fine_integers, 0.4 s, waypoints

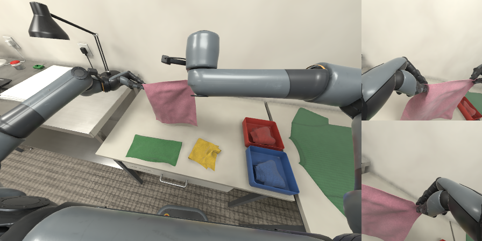R 577 10 1149, 25 8 -96, 96 -12 24, 0, tips 16 39 124, 24 50 125, 6 47 124, -14 43 57. L 596 236 1090, -2 -91 -41, -99 6 -9, 0, tips 16 -40 124, 24 -51 125, 6 -49 125, -14 -43 56. Base. Head 6 50. Camera 127 8 1423, 64 7 -77, 10 -99 0
57703,954,114884,22384,20071,3640,0,1598,3949,12437,2370,4972,12468,560,4698,12405,-1354,4263,5660,59611,23606,108994,14366,-16060,10238,0,1559,-4010,12430,2379,-5083,12502,560,-4877,12526,-1353,-4252,5625,0,0,0,1039,8742

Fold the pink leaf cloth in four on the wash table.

56172,931,112874,22272,20298,3802,0,1926,6223,11562,2280,3786,12007,560,3918,11992,-1343,4267,5651,58500,24071,109462,15818,-18308,9121,0,1885,-6249,11520,2284,-3840,12019,560,-3800,11901,-1340,-4238,5643,0,1,1,1041,8743
